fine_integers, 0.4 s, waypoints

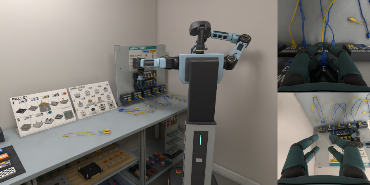R 403 -17 530, 45 37 -81, -64 77 0, 25, tips 19 -20 131, 19 20 131, -19 20 131, -19 -20 131. L 439 506 183, 0 1 -100, -76 65 0, 0, tips 19 2 131, 19 -7 132, -19 -12 130, -19 13 130. Base. Camera -1465 305 626, 96 12 -25, 12 -99 -2
40335,-1730,52980,-8690,23919,2796,2466,1862,-2039,13104,1857,2047,13088,-1857,2002,13109,-1857,-2015,13094,43895,50577,18315,-13091,28536,72,0,1881,205,13113,1857,-700,13221,-1857,-1243,13050,-1857,1285,13022,0,0,0

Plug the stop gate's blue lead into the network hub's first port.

40303,-1833,52988,-8685,23915,2808,2497,1862,-2023,13100,1857,2077,13118,-1857,1996,13114,-1857,-1956,13095,44306,51046,18448,-13048,28441,130,1316,1886,1934,13092,1857,-1908,13111,-1857,-1959,13055,-1857,1902,13125,-16,-16,0
